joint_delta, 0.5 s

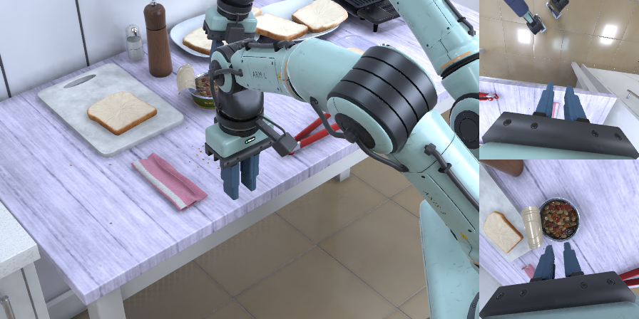R joints 48 31 23 66 -15 59 -140, 411 -503 104, 22 8 -97, -91 -35 -24, 21. L joints -34 33 9 93 -29 62 8, 326 -80 151, 3 -4 -100, 74 67 0, 23. Torso joints 268. Camera 208 814 921, 10 -78 -62, -99 -11 -3

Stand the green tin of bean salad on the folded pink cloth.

R569530506454530514423500 L511430503559516535484500
